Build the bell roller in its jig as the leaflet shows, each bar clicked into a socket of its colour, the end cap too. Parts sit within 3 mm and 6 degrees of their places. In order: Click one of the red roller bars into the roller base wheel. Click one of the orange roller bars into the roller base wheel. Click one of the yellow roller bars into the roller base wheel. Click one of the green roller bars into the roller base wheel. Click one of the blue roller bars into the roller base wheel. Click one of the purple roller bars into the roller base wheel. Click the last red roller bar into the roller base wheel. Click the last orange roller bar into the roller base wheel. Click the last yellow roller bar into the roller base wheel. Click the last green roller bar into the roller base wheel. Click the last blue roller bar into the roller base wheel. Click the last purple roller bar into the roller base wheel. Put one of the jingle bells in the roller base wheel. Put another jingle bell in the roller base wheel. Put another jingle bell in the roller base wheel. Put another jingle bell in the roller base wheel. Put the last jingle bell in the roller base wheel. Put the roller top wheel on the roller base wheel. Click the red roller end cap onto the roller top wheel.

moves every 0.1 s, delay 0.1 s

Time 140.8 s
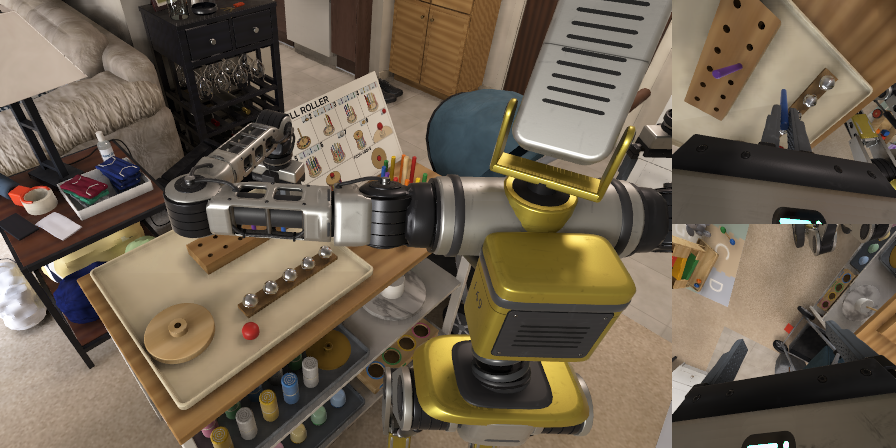C542 R667643440500600500400500503110e705616386 L475671456500600500592500462011e445614392

L555501510500497500500e507512539
L555501510500497500500e511511543
L555500511500497500500
L555500510500497500500
L555500509500497499500
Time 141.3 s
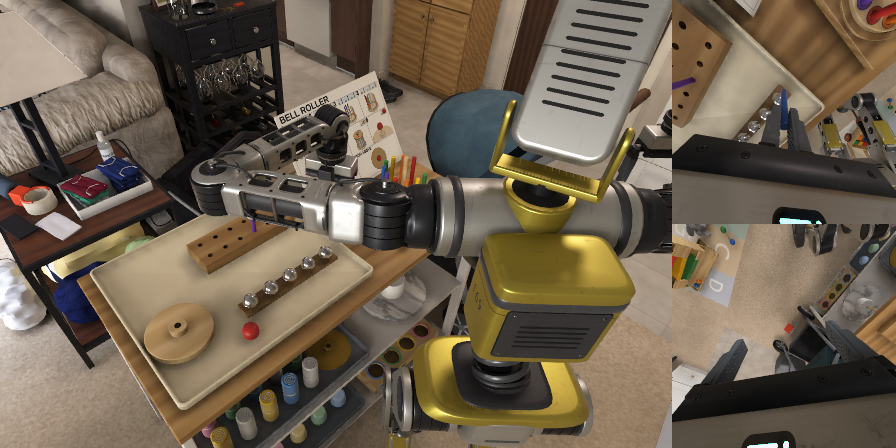C542 R667643440500600500400500504110e705617386 L504671461499600500594500467011e453621416

L555501509500497499500
L554501509500497500500
L554500510500497500500
L554500510500497499500
L555500510501497499500
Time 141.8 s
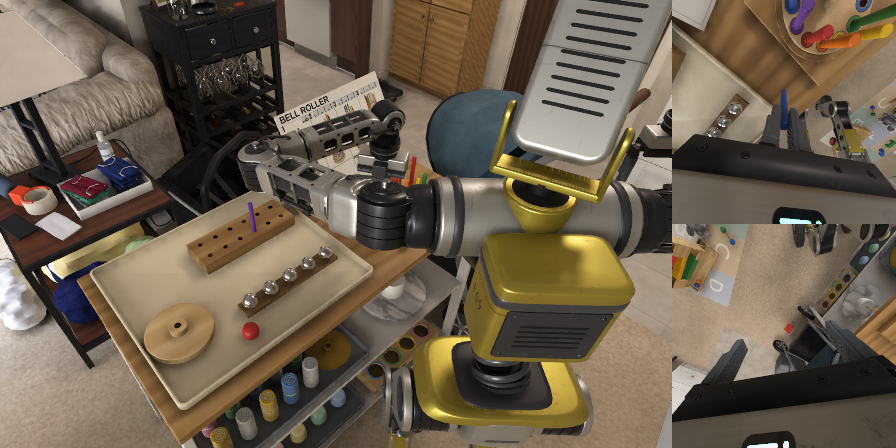C542 R667643440500600500400500504110e705617386 L534671466500600499596500473011e471626439

L554500510501497500500
L553500514500497500500
L550500521500497499500
L544501530501497499500
L535501537501497500500
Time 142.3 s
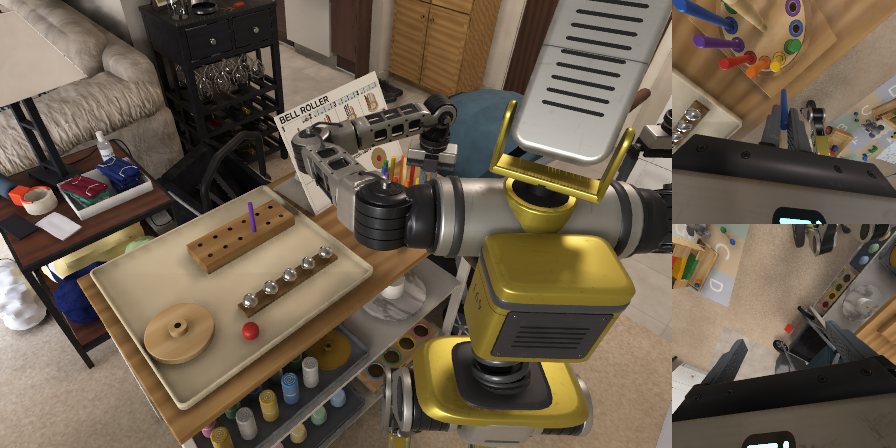C542 R667643440500600500400500503110e705617386 L562671475500600499598500478011e497627453

L524501541500498500500
L513501541501498499500
L501502535501498499500
L491501529501498500500
L483501520501498500500
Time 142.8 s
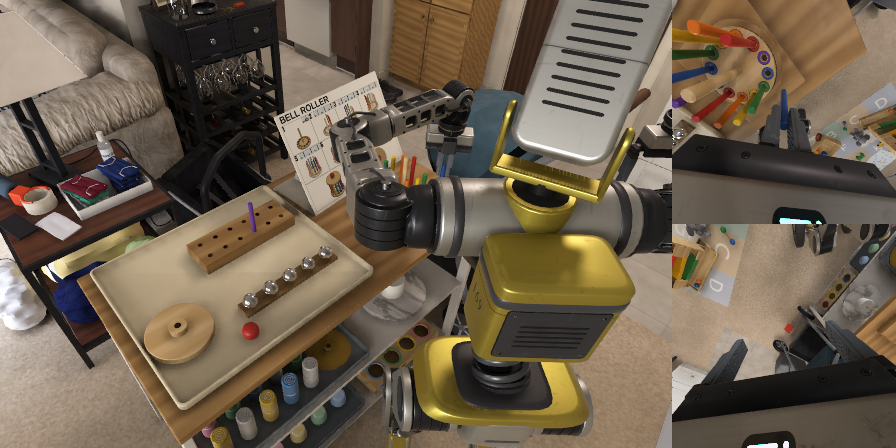C542 R667643440500600500400500503110e705617386 L571672494500600499598500483011e510624456

L480502511
L483502505500499500500
L489501502500499500500
L495502500
L498504500
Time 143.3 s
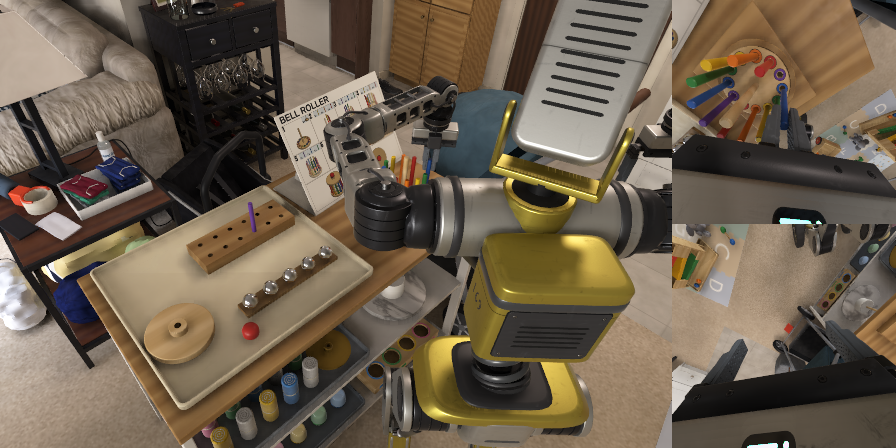C542 R667643440500600500400500503110e705617386 L563673499500600500599500485011e505625456

L500504500
L500502501
L500501500
hold
hold
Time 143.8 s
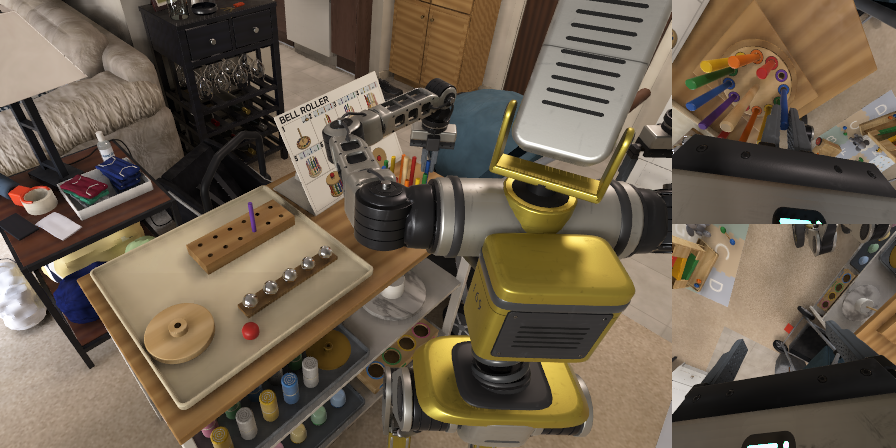C542 R667643440500600500400500504110e705617386 L563674499500600500599500485011e505625455

hold
L500501500
L500503500
L500505500
L500506500
L500506500
L500505500
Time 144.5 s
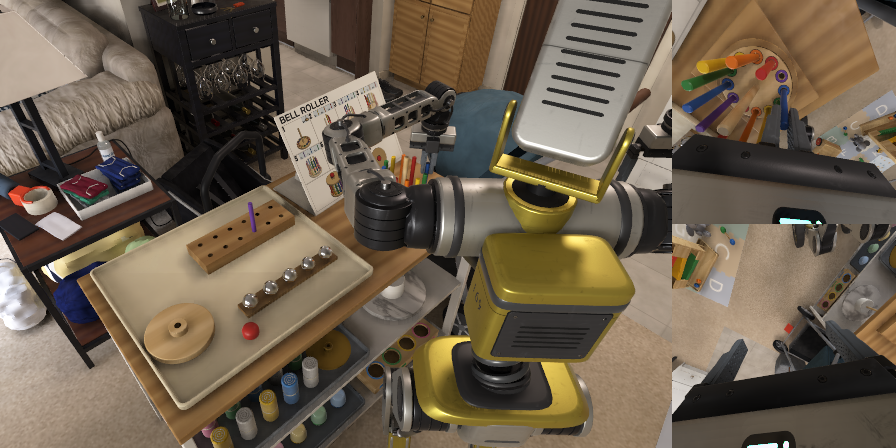C542 R667643440500600500400500503110e705617386 L563677499500600500599500485011e505626455

L500504500
L500503500
L500503500
L500504500
L500504499
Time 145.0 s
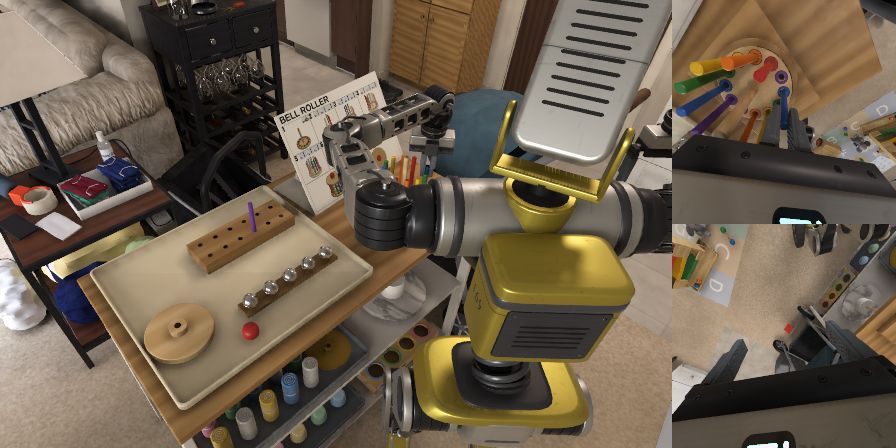C542 R667643440500600500400500503110e705617386 L563679499500600500599500485011e505627455

L500503500
L500503500
hold
L500503500
L500504500
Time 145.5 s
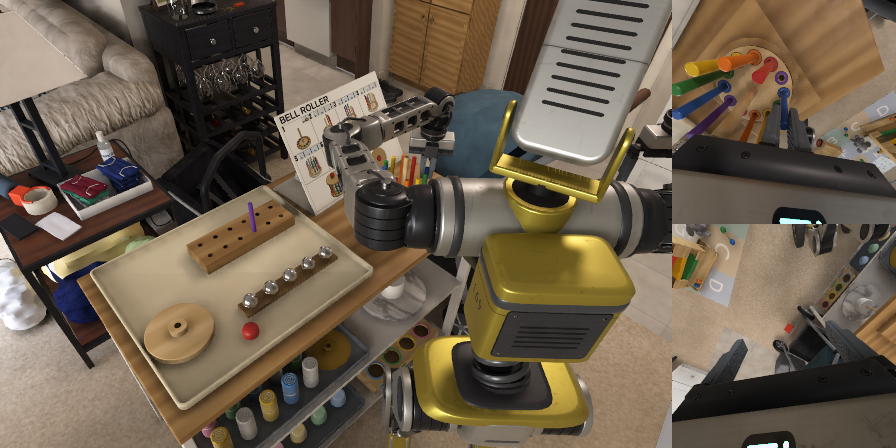C542 R667643440500600500400500503110e705617386 L563680499500600500599500485011e506628455

L500504500
L500505500
L500506500
L500507500
hold
L500501500
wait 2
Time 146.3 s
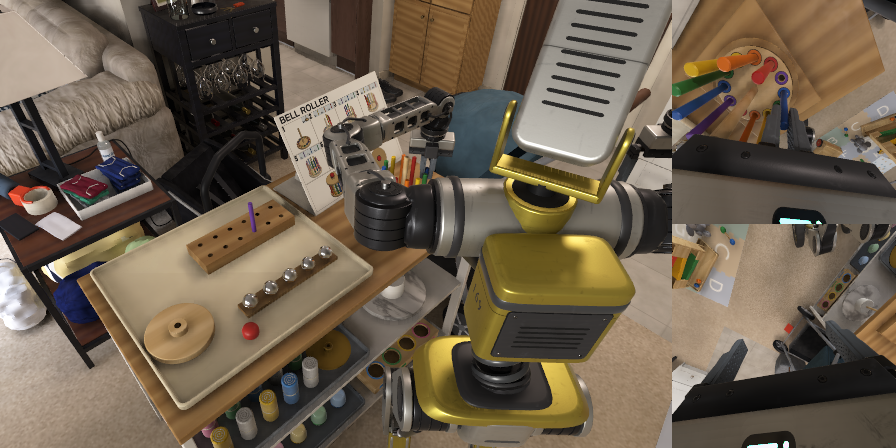C542 R667643440500600500400500503110e705617386 L563680499500600500599500485011e505628455

hold
hold
hold
hold
L500500500
hold
L501499500
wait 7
L500500500500500500514
hold
hold
hold
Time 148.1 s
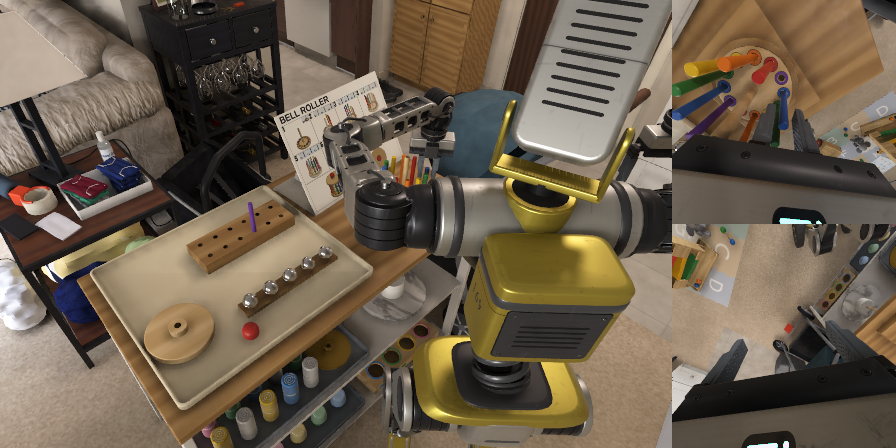C542 R667643440500600500400500503110e705617386 L563680499500600500599500485025e506628455

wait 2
L500496499
L500490500
L499481500
L499474500
L496468499500501500500
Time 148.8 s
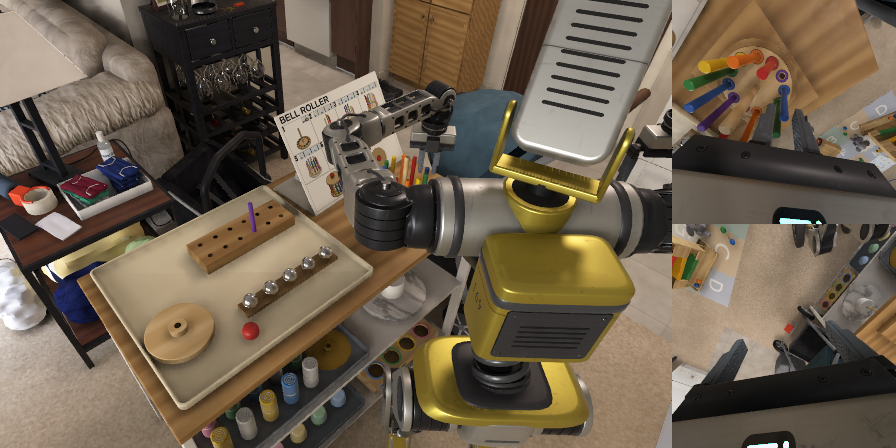C542 R667643440500600500400500503110e705617386 L563672499500600500599500485025e505624456

L491466498500503500500
L483472496499506500500
L476481494499509500500
L468490492500512500500
L461498490500514500500
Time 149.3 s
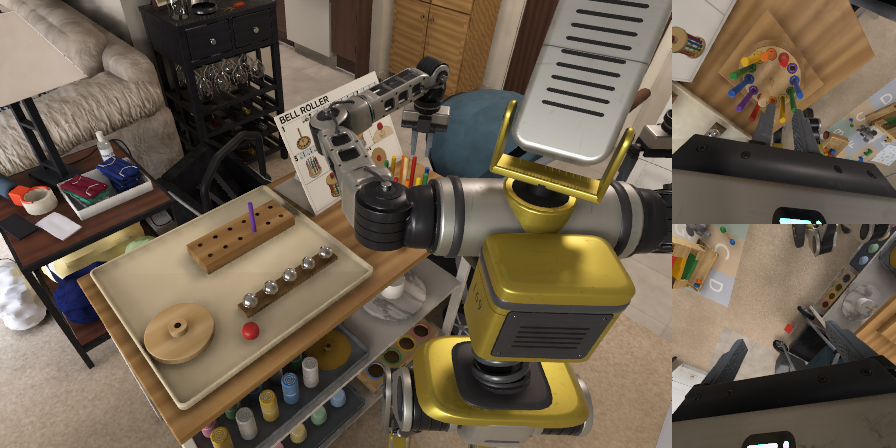C542 R667643440500600500400500503110e705617386 L552660496500600500596500472025e496619454

L456503489500516500500
L452504489500517500500
L451504488499518500500
L451504488499518500500
L451505488500518500500
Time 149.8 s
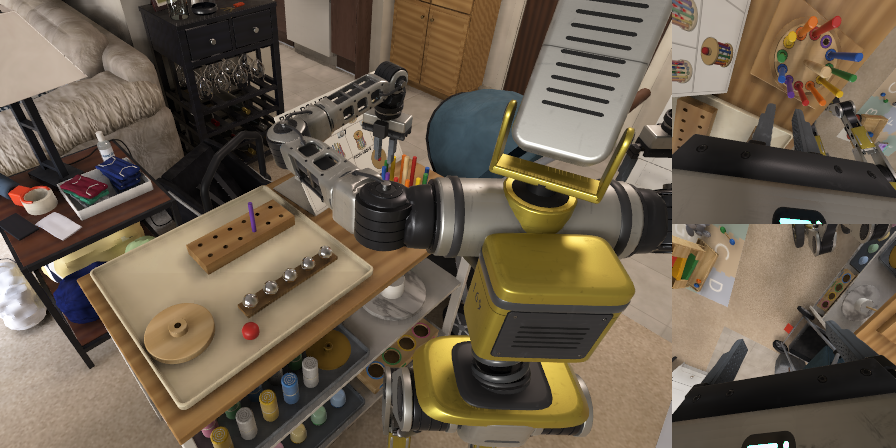C542 R667643440500600500400500503110e705617386 L527661490501600500582500443025e474620442

L451505488500518501500
L451505488500518501500
L451506488499518500500
L451505488499518500500
L451504488500517500500
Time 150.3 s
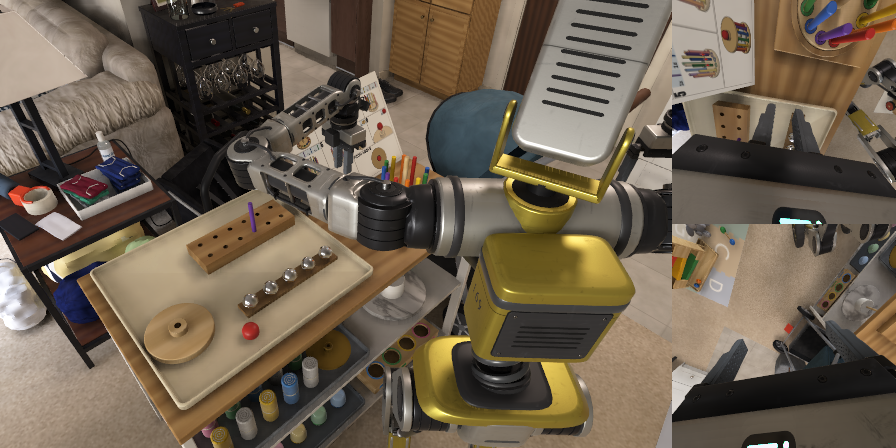C542 R667643440500600500400500504110e705617386 L500664484500600500559500419025e458620426

L451505487500518500500
L451505487500518500500
L451506487500518501500
L451506487500518501500
L450505488500518500500
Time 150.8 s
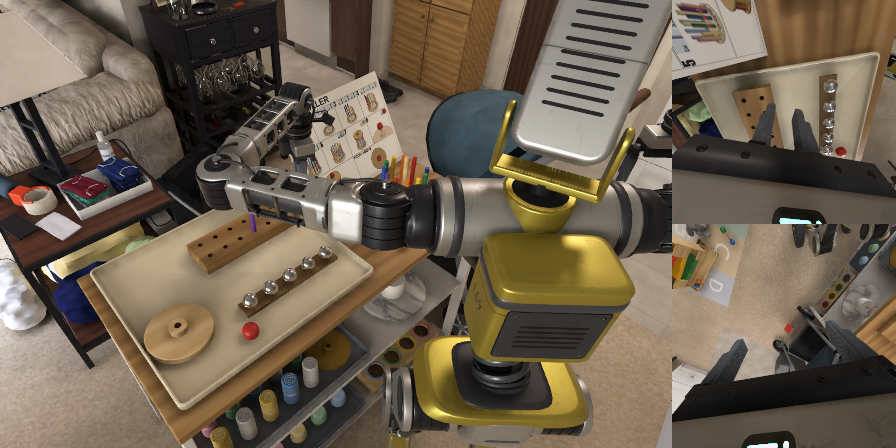C542 R667643440500600500400500504110e705617386 L474667477500600500529500404025e450618409

L451504488500518500500
L454506489500517500500
L458510489500515500500
L467515492500512501500
L476519494500509501500
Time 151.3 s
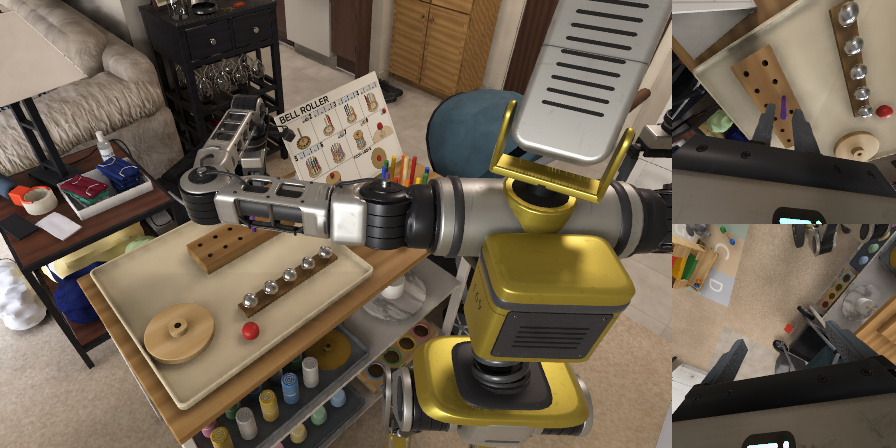C542 R667643440500600500400500503110e705617386 L450672471500600500500500400025e447617399

L487524496500505500500
L494527498500502500500
L498525499
L500521500
L500515500
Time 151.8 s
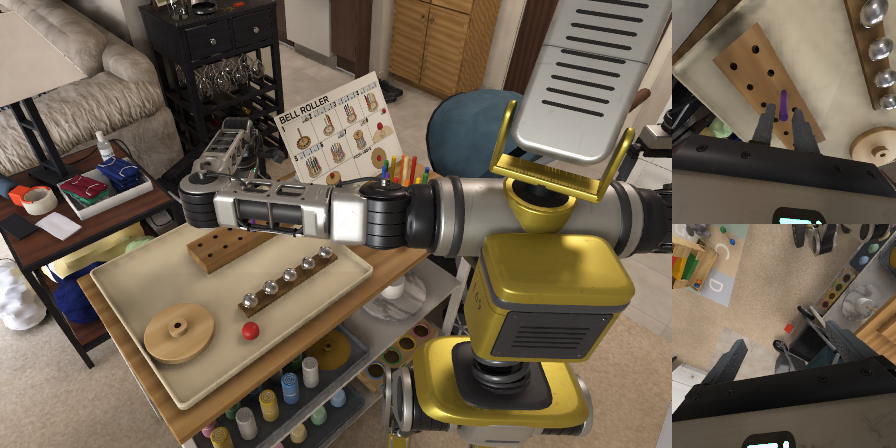C542 R667643440500600500400500503110e705617386 L446685470500600500495500400025e447618398

L500508501
L500503500
hold
L500500500
L500500500500500500475
hold
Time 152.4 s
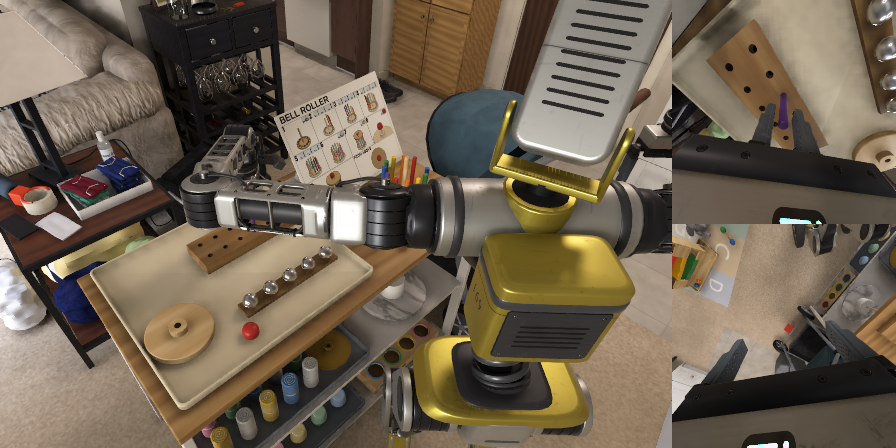C542 R667643440500600500400500503110e705617386 L446687470500600500496500400025e447619399

hold
hold
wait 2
L500495500
L500489500
L500479501
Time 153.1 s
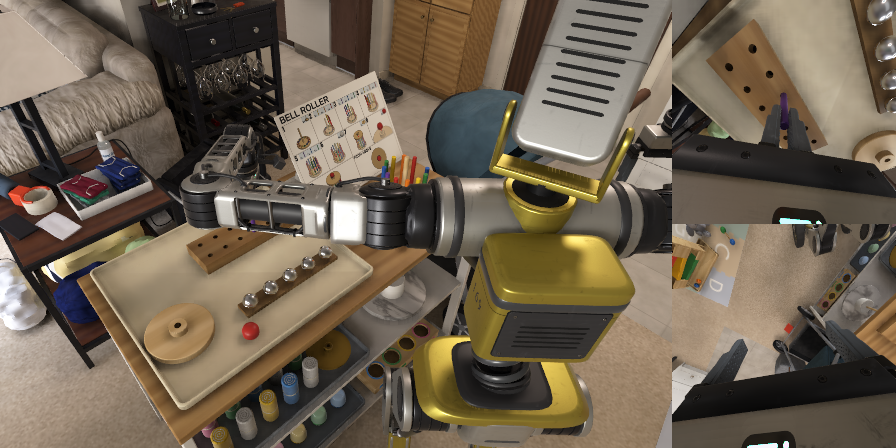C542 R667643440500600500400500503110e705617386 L446686470500600500495500400011e447618398

L501471501
L505466502500501500500
L512465504500504500500
L524467508499507500500
L535471512499510500500
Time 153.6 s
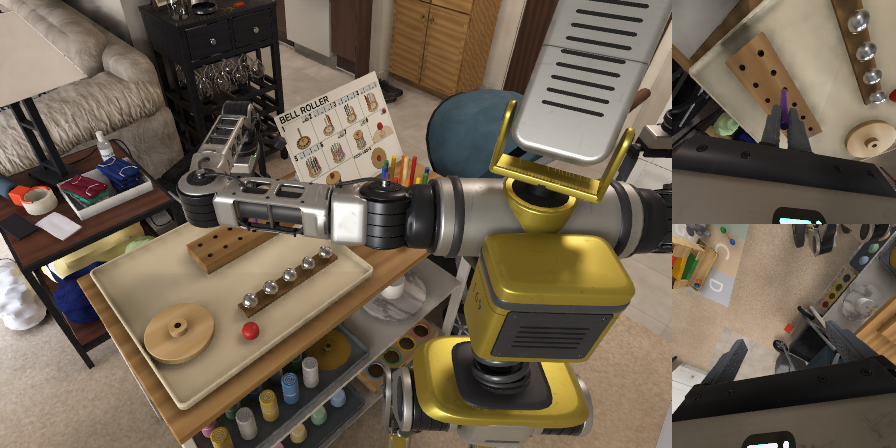C542 R667643440500600500400500503110e705617386 L450669471500600501492501400011e447617400

L544476515500512500500e505498522
L548479516500513500500
L550479515500513500500
L549480515500514500500
L549480515500514500500
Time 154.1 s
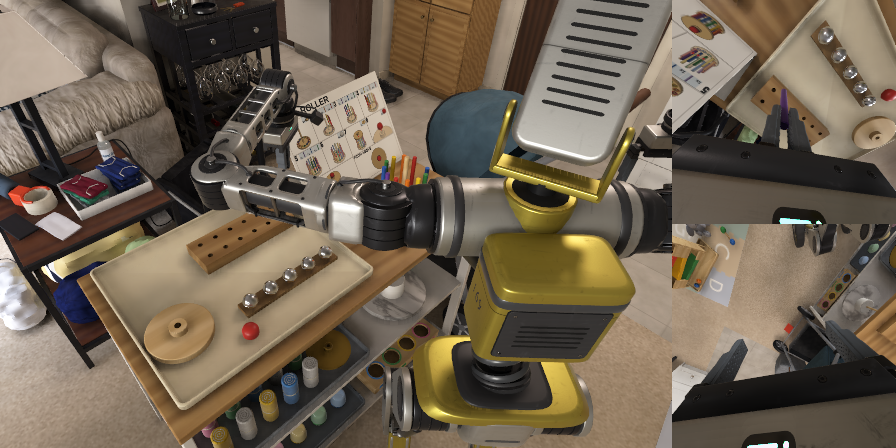C542 R667643440500600500400500503110e705617386 L475656479500600500469500405011e452616414

L549480515500513499500
L549480516500513499500e521493535
Re501499499 L548481516500514500500e523484533
L549481516500514500500e525478531
Re500502501 L550481516500513499500e528475529
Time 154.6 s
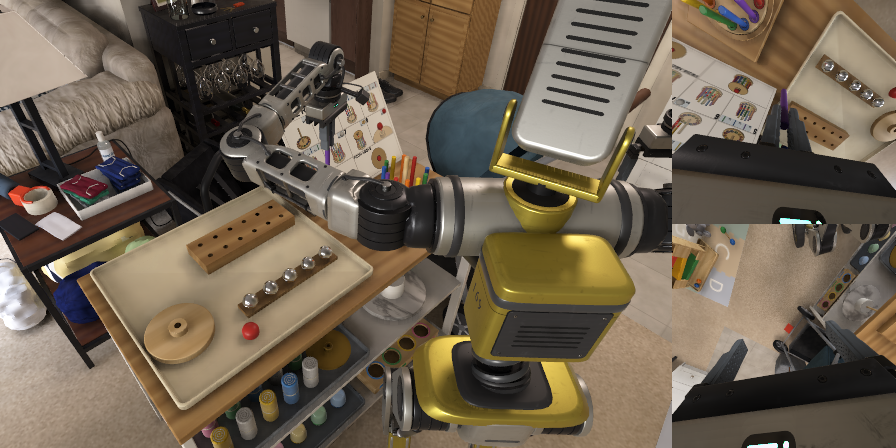C542 R667643440500600500400500503110e705616386 L501646487500600500446500416011e463610432

L550482516500513499500e531477528
L550485515500513500500e534479526
L551488515500513500500e537480525
Re500502501 L551491516501513500500e540486523
L551493517501513500500
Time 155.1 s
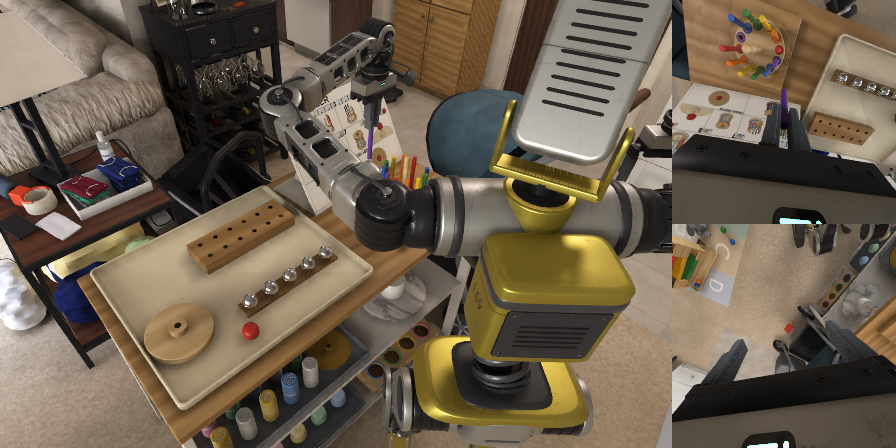C542 R667643440500600500400500504110e705616386 L528637496500600499427499432011e483599446

L551496517500512500500
L548498515500511499500
L544501513501511499500
L536506511501509500500
L528513509501506500500
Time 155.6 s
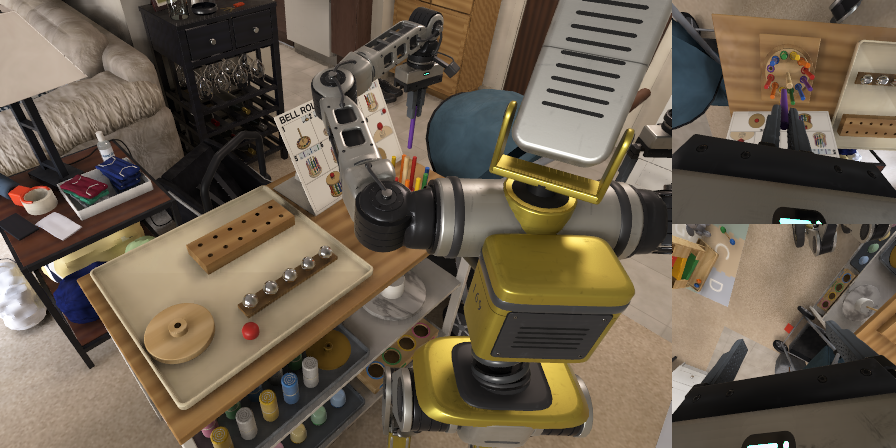C542 R667643440500600500400500504110e705617386 L554636504500600500414500449011e506598455

L517524506500504500500
L509533503
L503543501
L501548500
L500546500
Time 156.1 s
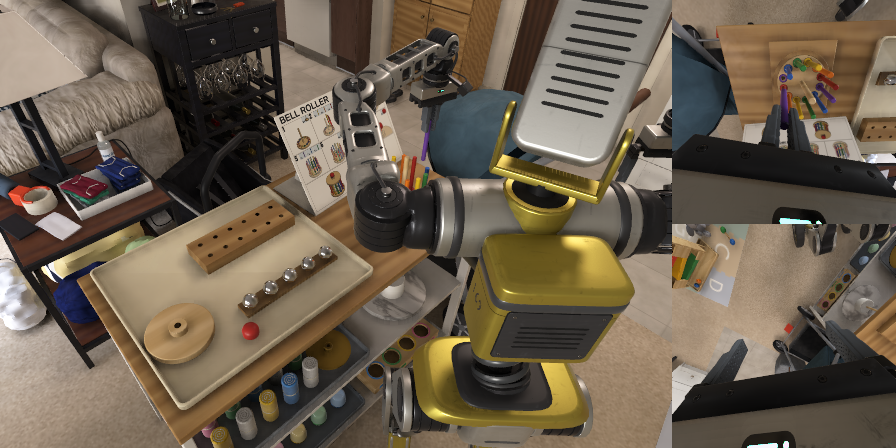C542 R667643440500600500400500503110e705617386 L561653506500600500411499454011e509607457

L500540500
L500532500
L500524499
L500516500
L500510500
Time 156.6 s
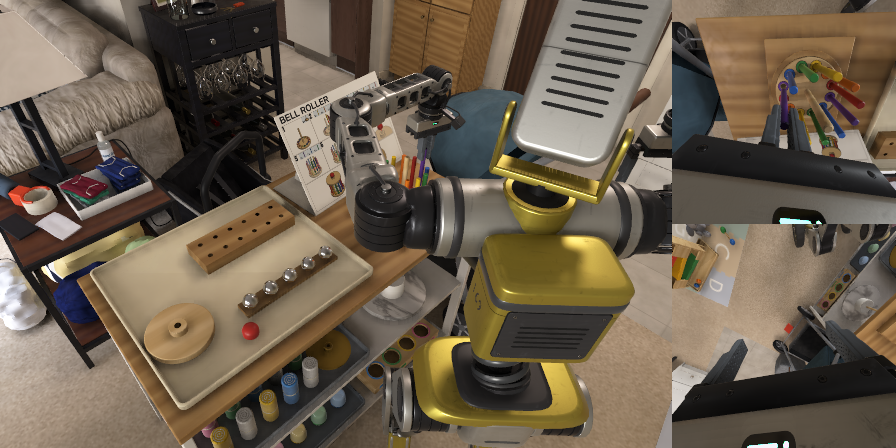C542 R667643440500600500400500503110e705617386 L561671506500600500411500454011e508615457

L501506500
L500505500
L500503500
L500502501
hold
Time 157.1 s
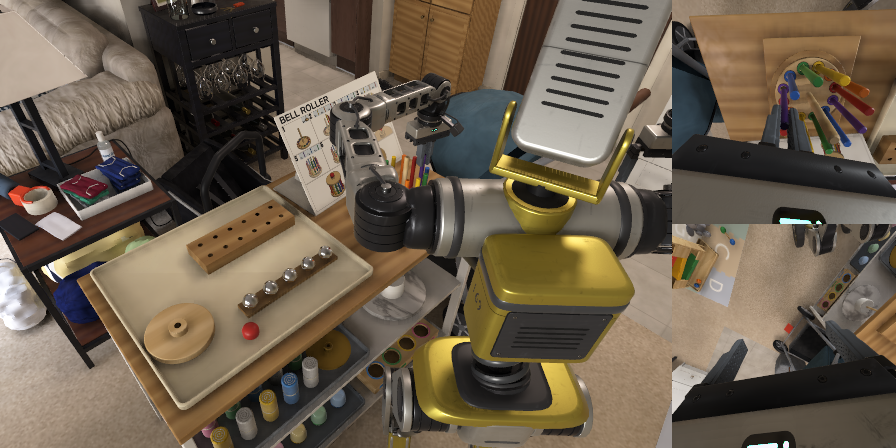C542 R667643440500600500400500504110e705617386 L561674506500600500411500454011e509617457

hold
hold
L500501500
L500504500
L501505500
L501505501
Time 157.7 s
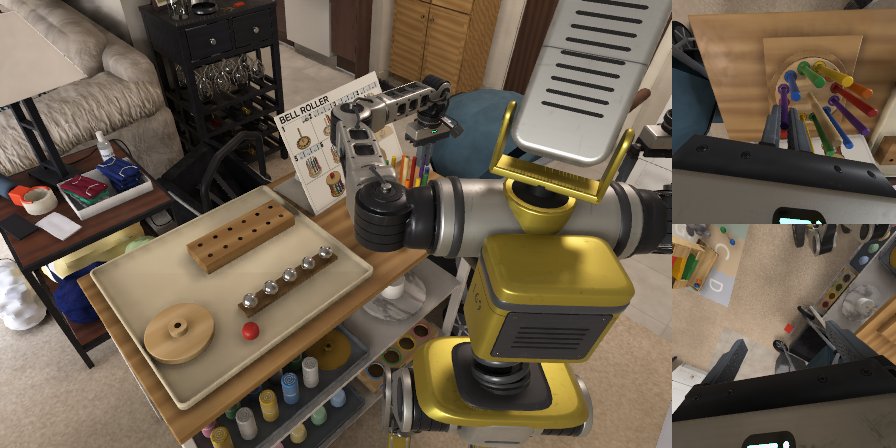C542 R667643440500600500400500503110e705617386 L561676506500600500411500454011e509617457

L500505501
L500505500
L500504500
L500503500
L499504500
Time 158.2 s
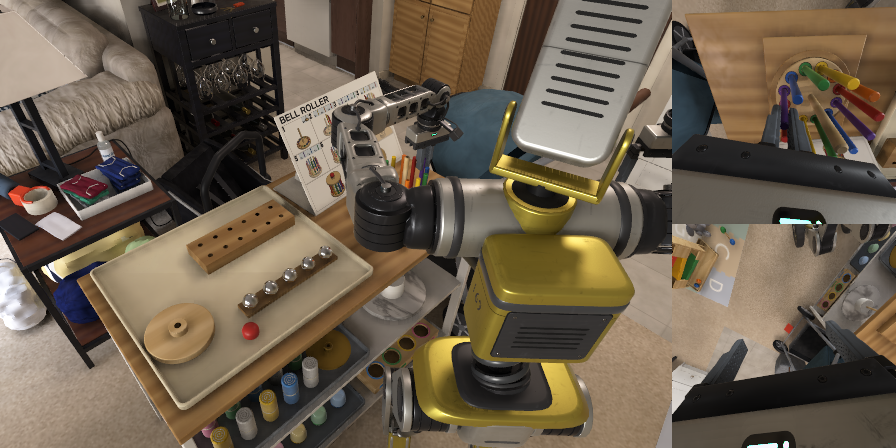C542 R667643440500600500400500503110e705617386 L561678506500600500411500454011e509618457

L499505500
L499507500
L499508500
L500505500
L500502500
L500503500
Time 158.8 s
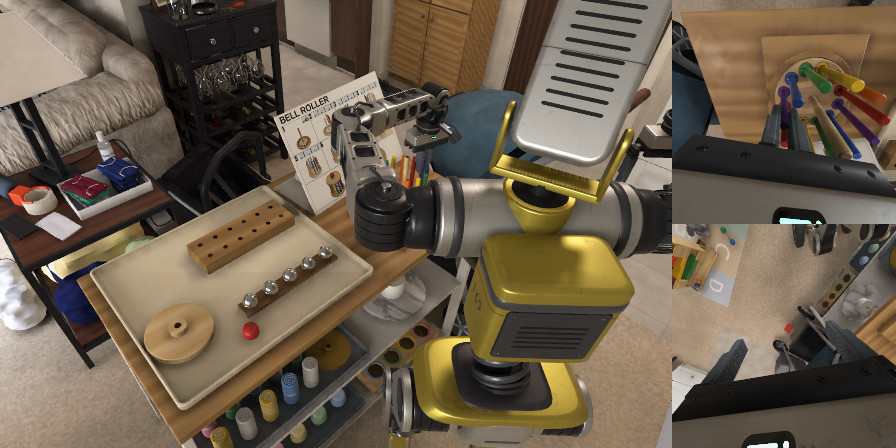C542 R667643440500600500400500504110e705617386 L561680506500600500411500454011e509619457

L500503500
L500504500
L500504500
L500505500500501500500
L500506500
L500507500
L500507500500500500500
L500501500
hold
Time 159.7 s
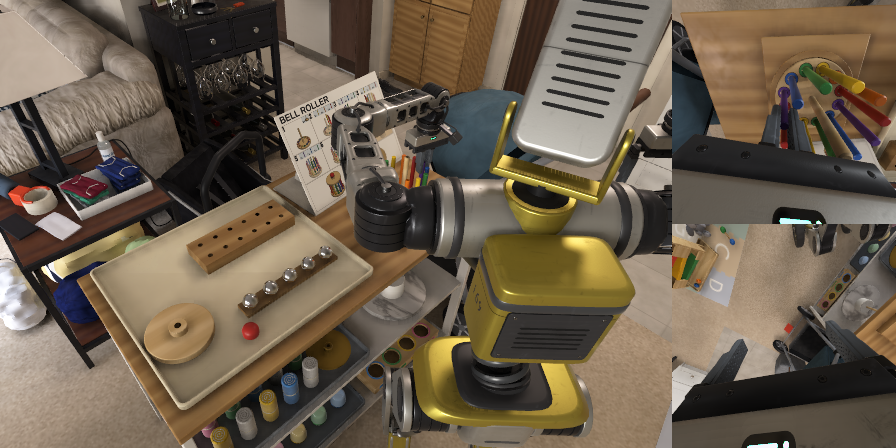C542 R667643440500600500400500503110e705617386 L561680506500600500411500454011e509619457

hold
hold
hold
hold
hold
L500500500
hold
L500499500
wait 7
L500500500500500500515
L500501500500500500513
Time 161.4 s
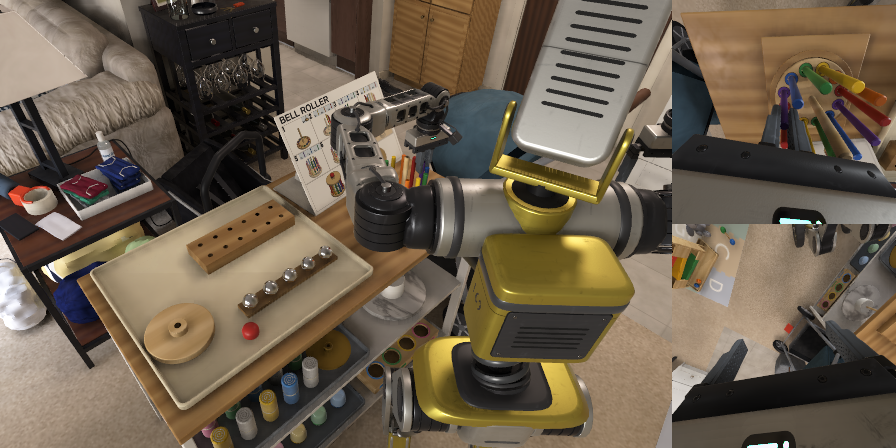C542 R667643440500600500400500503110e705617386 L561680506500600500411500454011e509619457

hold
hold
L500500500
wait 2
L500496500
L500490500
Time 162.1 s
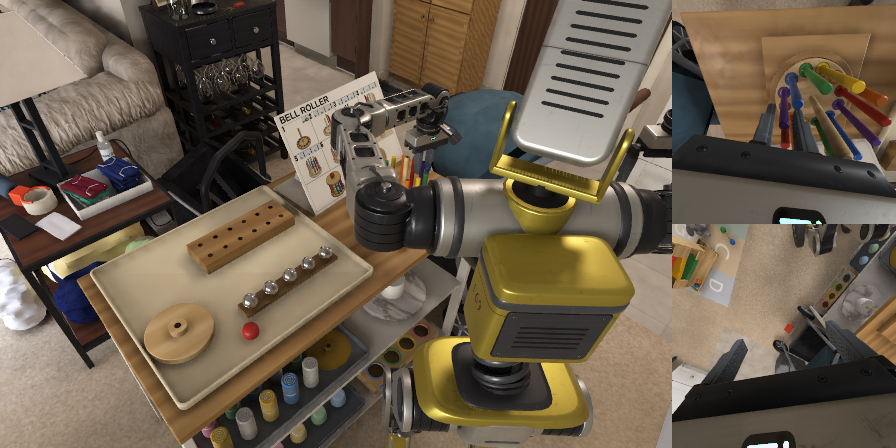C542 R667643440500600500400500503110e705617386 L561680506500600500411500454024e509619457

L499482500
L499475500
L498468498
L495467495500500500521
L490473492
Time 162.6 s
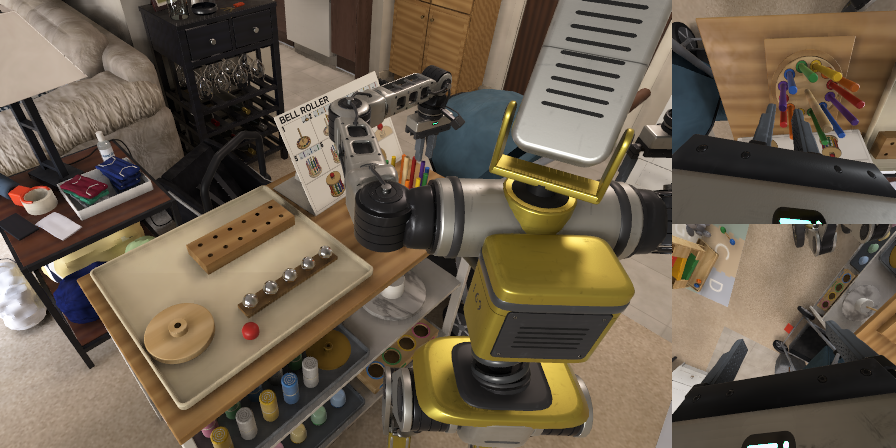C542 R667643440500600500400500503110e705617386 L560666505500600500411500454041e507612457

L484482488
L477490482
L471496477499499500500
L466500473499498500500
L463502470
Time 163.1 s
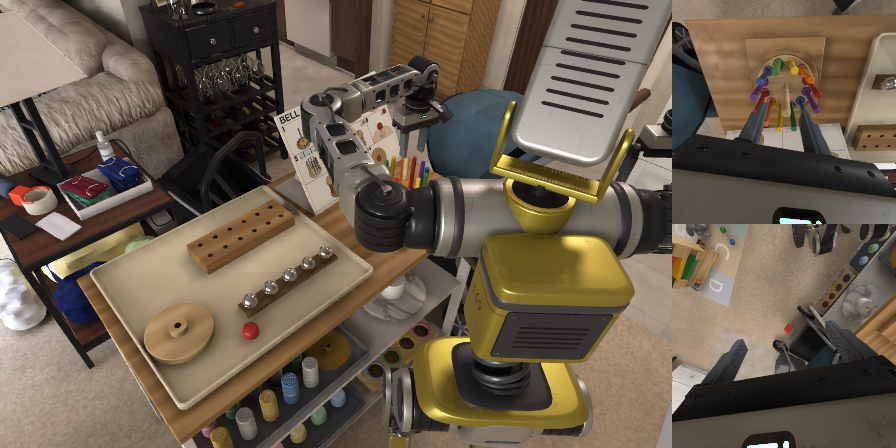C542 R667643440500600500400500503110e705617386 L547660495500600500412500453045e489610451

L461503468500499500500
L460503468
L460506468499499500500
L461511469
L463516470499498501500
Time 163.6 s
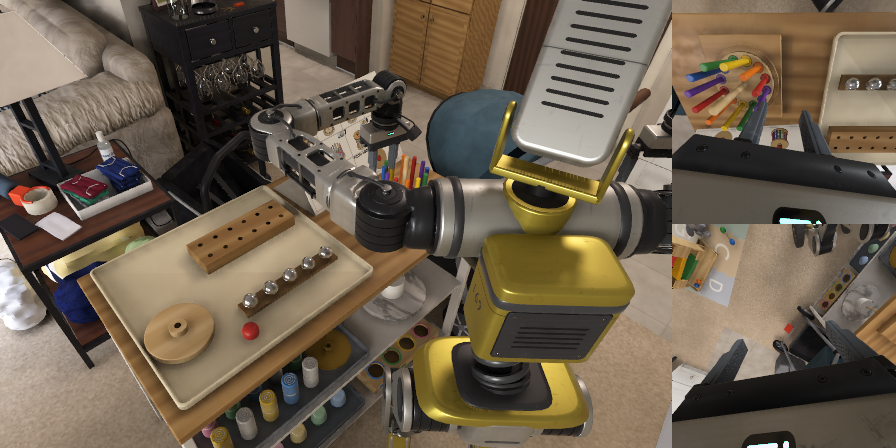C542 R667643440500600500400500503110e705617386 L526663478500600500413501451045e467613436

L464520470
L465523471
L465524471499499500500
L466524472
L466525472500499500500
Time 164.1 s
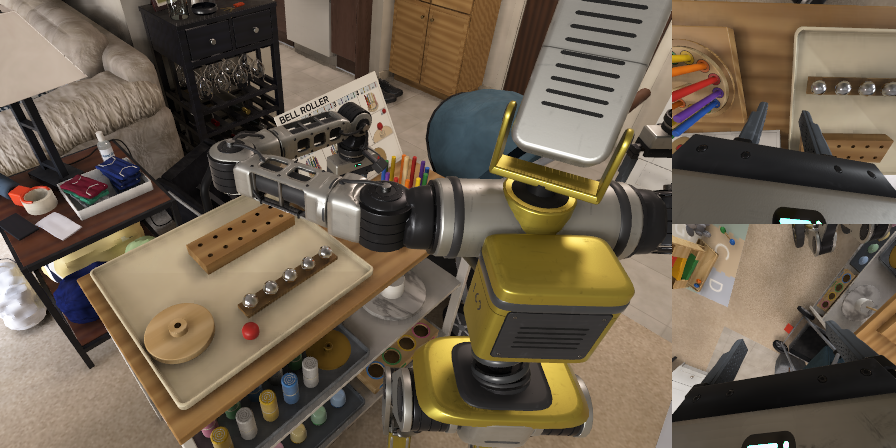C542 R667643440500600500400500504110e705617386 L507675462500600500414500449045e452617415

L469528475500499500500
L474530479500499500500
L482531486
L489530491
L495525496
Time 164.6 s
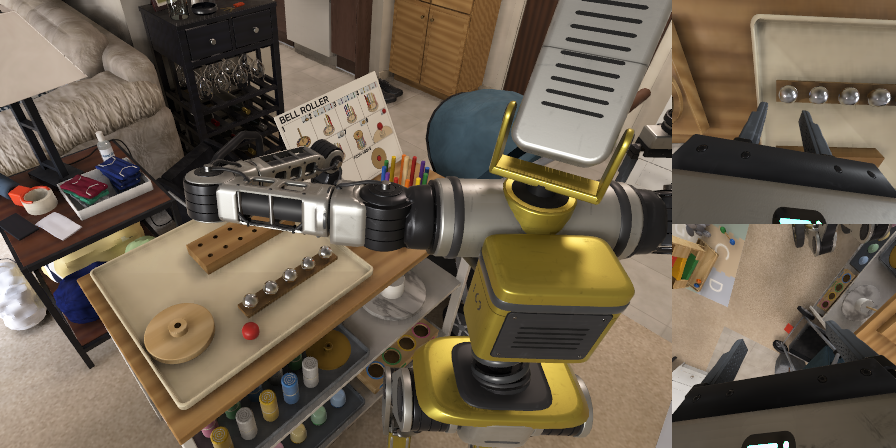C542 R667643440500600500400500504110e705617386 L495691452500600500415500448045e447618401

L499520498
L500514500
L500509500
L500505500
L500504500
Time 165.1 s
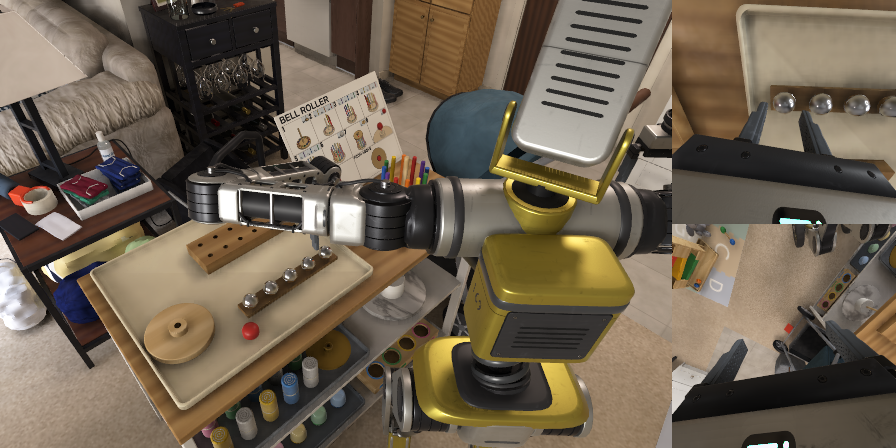C542 R667643440500600500400500503110e705617386 L494698452500600500414500448045e447620402

L500503501
L500502500
L500501500
hold
hold
L500505499
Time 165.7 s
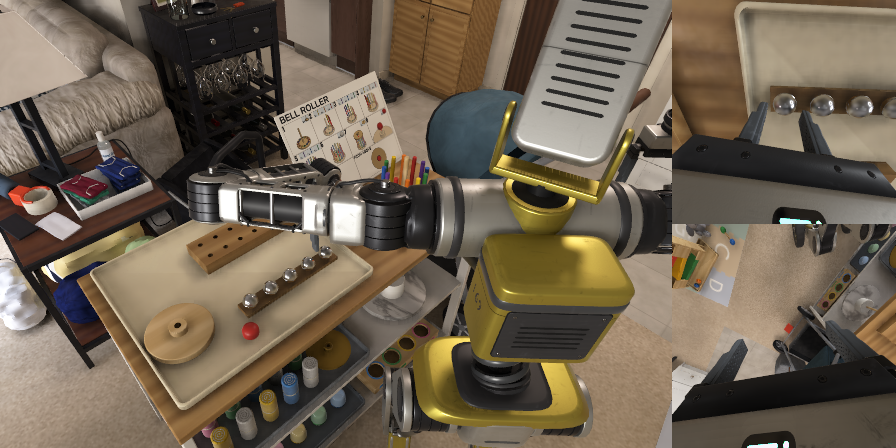C542 R667643440500600500400500503110e705617386 L494699452500600500415500448045e448620402

L500509499
L500514499
L500517499
L501514498e502501506
L500509499
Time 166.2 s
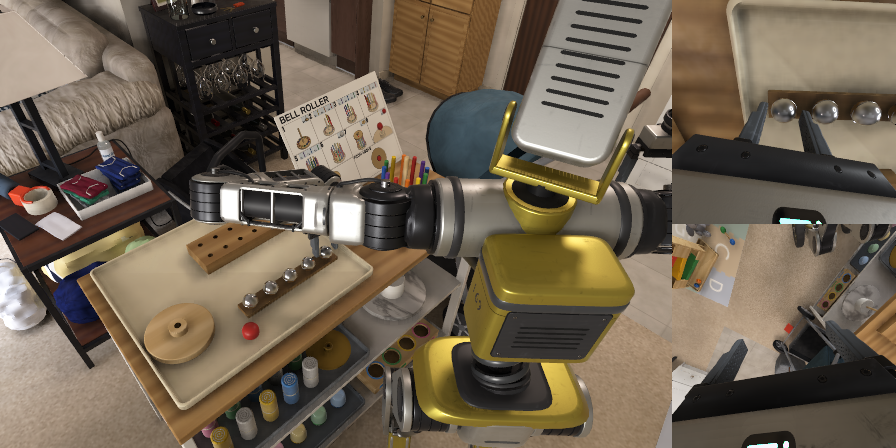C542 R667643440500600500400500503110e705617386 L494706451500600500415500448045e448622404

hold
hold
hold
L501500500500500500496
hold
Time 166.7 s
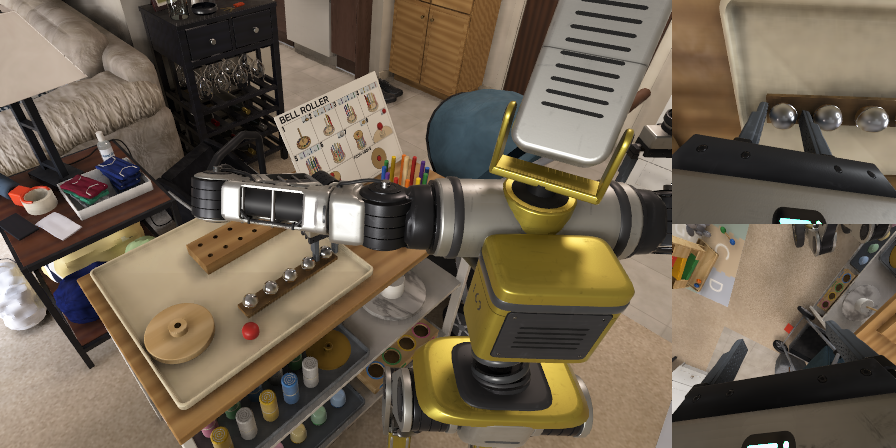C542 R667643440500600500400500504110e705617386 L494707451500600500415500448041e448622405

L500500500500500500496
hold
L500500500500500500496
hold
L500500500500500500496
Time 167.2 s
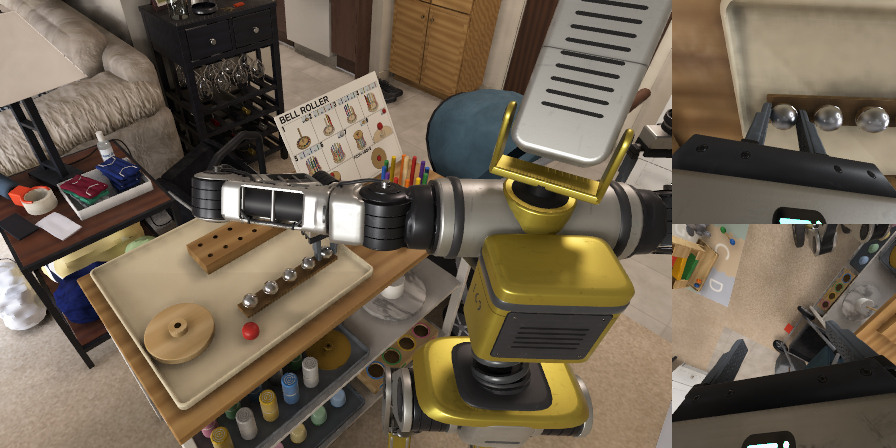C542 R667643440500600500400500503110e705617386 L494707451500600500415500448035e448622405

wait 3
L500496500
L500491500
L500484500
L501476500
L504469503
L507465508
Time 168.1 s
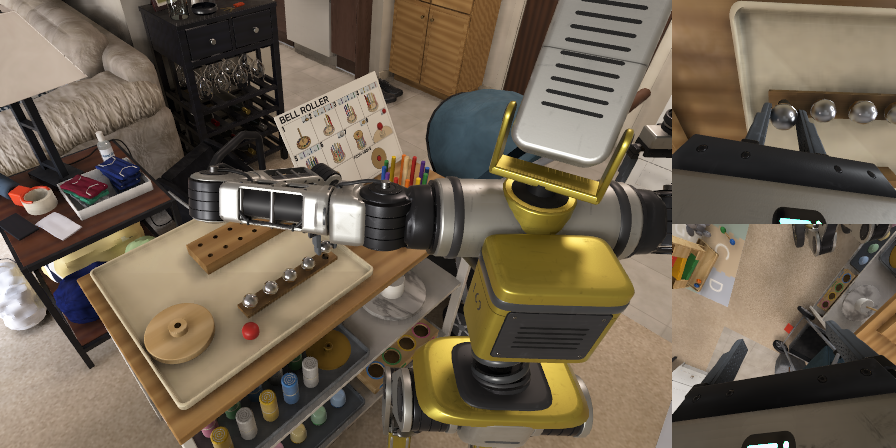C542 R667643440500600500400500503110e705617386 L495699451500600500415500448035e447619402

L513466515
L520469522
L525472528500501500500
L527473531500501500500
L528474531500501500500
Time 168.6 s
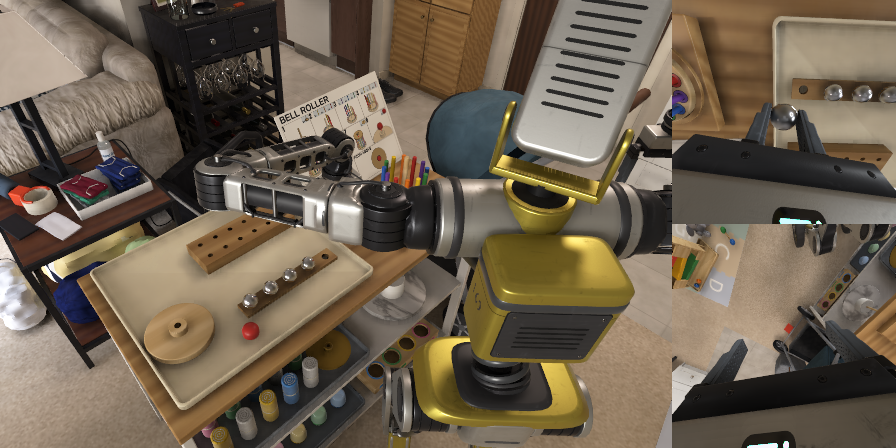C542 R667643440500600500400500504110e705617386 L504682462500600500414500449035e453618416

L528474531500501500500e521491537
L529474531
L529475532500501500500
L530478532
L531480533501501500500
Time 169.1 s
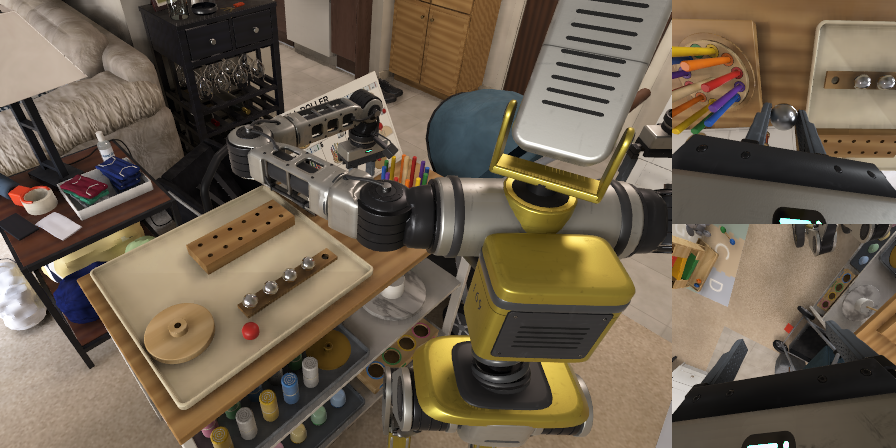C542 R667643440500600500400500503110e705616386 L520668479500600499413500450035e466614435

L532484534501502500500
L532489535
L531493534
L529497531501501500500
L525502527501502500500
